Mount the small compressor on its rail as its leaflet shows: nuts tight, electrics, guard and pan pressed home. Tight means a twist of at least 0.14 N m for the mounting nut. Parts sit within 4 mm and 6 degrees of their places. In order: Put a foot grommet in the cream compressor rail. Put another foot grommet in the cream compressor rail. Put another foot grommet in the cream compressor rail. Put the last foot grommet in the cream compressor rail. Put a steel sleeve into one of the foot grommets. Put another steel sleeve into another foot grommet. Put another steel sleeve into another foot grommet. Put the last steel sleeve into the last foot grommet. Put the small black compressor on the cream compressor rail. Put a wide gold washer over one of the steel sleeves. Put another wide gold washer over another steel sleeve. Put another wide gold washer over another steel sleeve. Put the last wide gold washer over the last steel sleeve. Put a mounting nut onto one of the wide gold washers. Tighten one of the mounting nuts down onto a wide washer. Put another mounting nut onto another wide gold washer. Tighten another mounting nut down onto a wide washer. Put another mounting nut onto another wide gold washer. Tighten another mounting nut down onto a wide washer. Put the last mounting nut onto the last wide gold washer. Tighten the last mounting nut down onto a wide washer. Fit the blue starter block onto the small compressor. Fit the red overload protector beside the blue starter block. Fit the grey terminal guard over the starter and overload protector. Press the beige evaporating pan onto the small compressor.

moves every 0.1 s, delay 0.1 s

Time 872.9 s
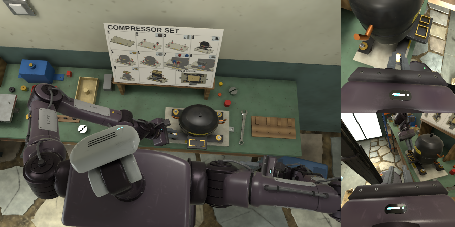C571 R565783294411540523525500597024e602674257 L505817335565576507511499401012e396723340

L500499498500518499500
L500499499501515500500
L500499499501512500500
L500499499500507499500
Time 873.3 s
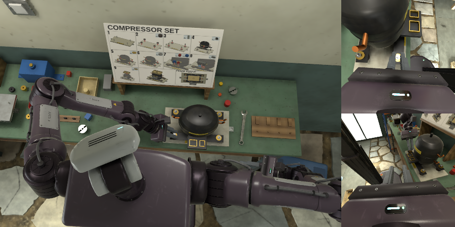C571 R565783294411540523525500597024e602674257 L505817335565576491487499401012e399719342

hold
hold
L500499500500500500514
L500499500500500500509
hold
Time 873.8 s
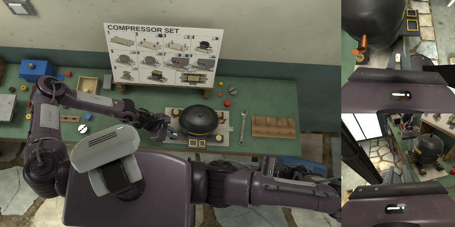C571 R565783294411540523525500597024e602674257 L505817335564576490485499401019e399719343

hold
hold
hold
L499500498500499500500
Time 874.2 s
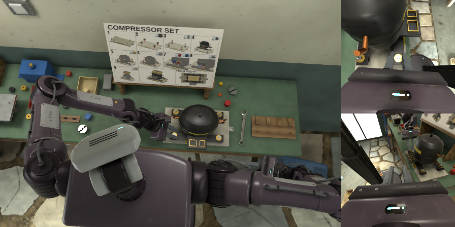C571 R565783294411540523525500597024e602674257 L505817335565576490485499401021e399719343

L499500499500495500500
L499499500501490500500
L499499500501485500500
L499499500500482500500
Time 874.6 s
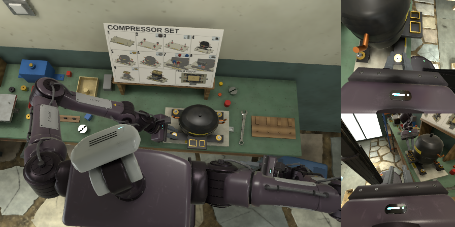C571 R565783294411540523525500597024e602674257 L505817335565576500500500400021e397721341

L499499500500482499500
L498500500500482500500
L498500500500481500500e501511495
L499499500501481500500e502512495
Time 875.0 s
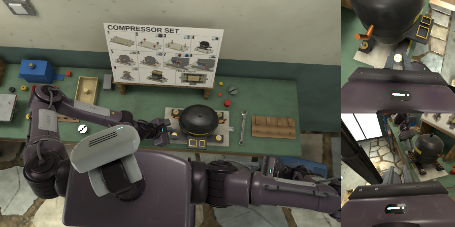C571 R565783294411540523525500597024e602674257 L505817336563576518528499404021e395726338

L499499500501482500500
L499499500500482500500
L499499500500482500500
L499499500501481500500
